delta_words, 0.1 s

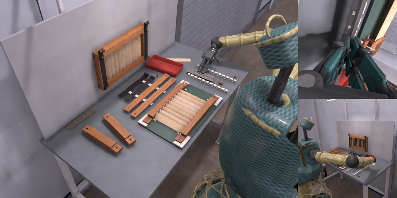R 363 1093 1428, -49 55 -68, -32 -84 -44, 5. Base. Camera 1127, 0 69 72, 100 0 0

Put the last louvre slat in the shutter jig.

R down 16 near 1 tipaway 0 close 5
